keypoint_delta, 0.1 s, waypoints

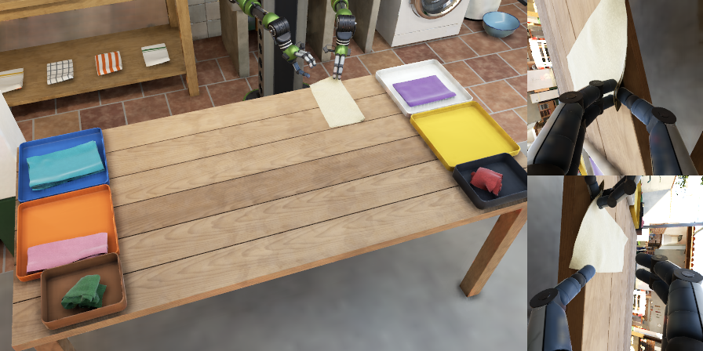R 200 1325 1837, 68 30 -66, 22 -95 -21, 52, tips 0 -35 145, 12 34 147, -12 34 147. L 331 1368 1846, -18 62 -77, 14 79 60, 0, tips 0 9 146, 12 -6 147, -12 -4 147. Base. Camera 1393, 0 74 67, 100 0 0

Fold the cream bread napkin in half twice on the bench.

R499503503502495499499507502t500505500i500495500m500495500 L501500499t500496499i500503498m500504498 B500500500
